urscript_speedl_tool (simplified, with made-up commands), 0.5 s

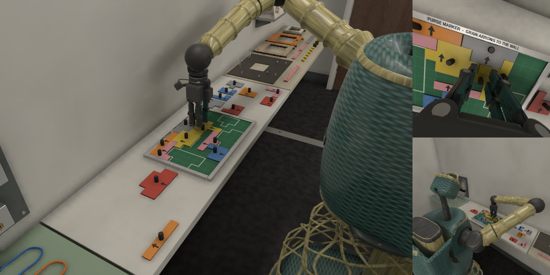R -24 604 988, 0 100 0, 48 0 88, 28. Camera 657, 0 57 82, 100 -1 0

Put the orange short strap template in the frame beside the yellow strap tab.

speedl(in_tool([-0.059, -0.190, -0.045, 0.00, 0.00, 0.00]), a=5)
rq_move(192)
